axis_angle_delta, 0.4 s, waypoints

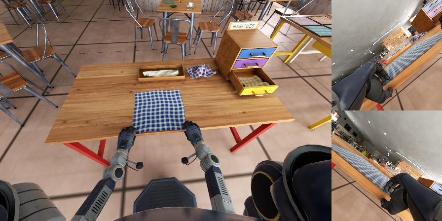R 425 -155 -4, 64 14 -76, 74 16 66, 26, tips 15 31 123, 21 71 125, 4 73 125, -13 67 122, -27 69 110. L 423 145 -3, 64 -13 -75, -74 16 -66, 24, tips 16 -32 123, 21 -70 125, 4 -71 125, -13 -67 122, -28 -69 109. Base. Head -6 54. Camera 103 -7 662, 58 -6 -81, -10 -100 0

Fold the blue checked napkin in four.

right position: -0.5 0.1 0.0; rotation: 0.21 -0.98 -0.01 4.5; gripper: 2.2; thumb: 0.0 0.0 0.0; index: 0.0 -0.4 -0.1; middle: 0.0 -0.2 0.0; ring: 0.0 0.0 0.0; little: 0.0 -0.1 0.0
left position: -0.4 -0.2 0.0; rotation: -0.23 -0.97 0.03 4.7; gripper: 2.2; thumb: -0.1 0.4 0.1; index: 0.0 0.6 0.0; middle: 0.0 0.8 0.0; ring: 0.0 0.4 0.0; little: 0.0 0.4 0.0
base: 0.0 0.0 0.0
